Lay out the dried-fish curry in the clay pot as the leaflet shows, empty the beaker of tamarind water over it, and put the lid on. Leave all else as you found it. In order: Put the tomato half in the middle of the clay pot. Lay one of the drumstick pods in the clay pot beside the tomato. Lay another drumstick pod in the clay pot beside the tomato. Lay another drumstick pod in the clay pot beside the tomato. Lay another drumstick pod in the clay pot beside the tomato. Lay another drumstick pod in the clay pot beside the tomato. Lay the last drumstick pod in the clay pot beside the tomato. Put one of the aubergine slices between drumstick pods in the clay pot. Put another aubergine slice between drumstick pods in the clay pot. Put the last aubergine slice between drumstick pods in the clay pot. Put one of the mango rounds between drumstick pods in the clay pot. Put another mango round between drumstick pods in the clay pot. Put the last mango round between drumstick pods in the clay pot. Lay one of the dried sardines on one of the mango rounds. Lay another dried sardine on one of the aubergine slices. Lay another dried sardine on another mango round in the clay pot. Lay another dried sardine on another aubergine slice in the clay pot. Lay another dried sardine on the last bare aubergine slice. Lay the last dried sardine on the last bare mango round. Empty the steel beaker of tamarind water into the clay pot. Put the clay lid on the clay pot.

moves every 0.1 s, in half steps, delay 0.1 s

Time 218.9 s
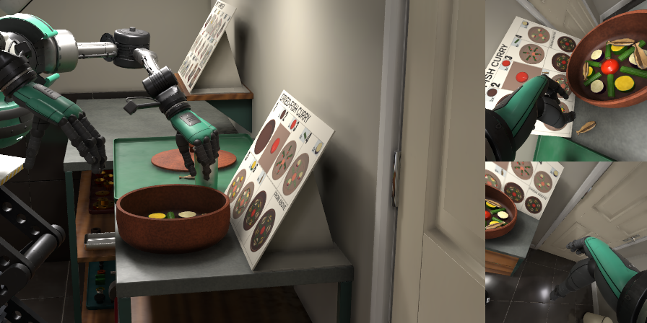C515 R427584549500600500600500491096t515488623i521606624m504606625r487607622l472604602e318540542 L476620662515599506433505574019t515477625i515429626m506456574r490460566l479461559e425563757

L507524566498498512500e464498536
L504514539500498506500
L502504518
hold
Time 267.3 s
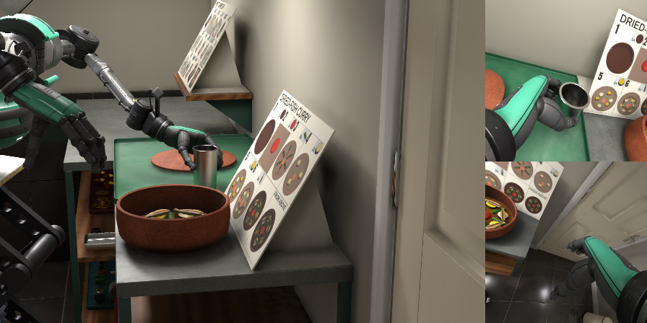C515 R427584549500600500600500491096t515488623i521606624m504606625r487607622l472604602e318540542 L477626702538559429412500453052t517488625i521421626m503420626r487426622l472416609e385565782

L500500500t500501500i500498500m500498500r500497500
Lt499505500i500495500m500495500r500492500l501498500
Lt499509500i500490500m500490500r500487500l501493498
Lt498512500i500486500m500486500r500484500l500489496
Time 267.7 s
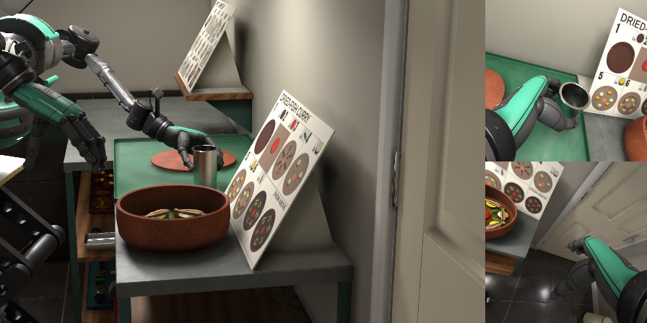C515 R427584549500600500600500491096t515488623i521606624m504606625r487607622l472604602e318540542 L477627702538559429412500453060t517492625i521417626m503417626r487420622l472413609e385565782

Lt499510500i500488500m501488500r500486500l500489496
Li500494499m501494499r500492500l500494498
hold
Lt499500500l500501500
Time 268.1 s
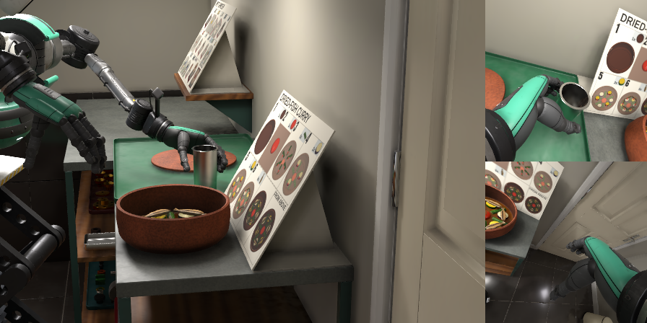C515 R427584549500600500600500491096t515488623i521606624m504606625r487607622l472604602e318540542 L477626702538559429412500453084t515503625i521404626m504404625r487404622l473401605e385565782

Ll500501501
hold
Ll500501501
hold
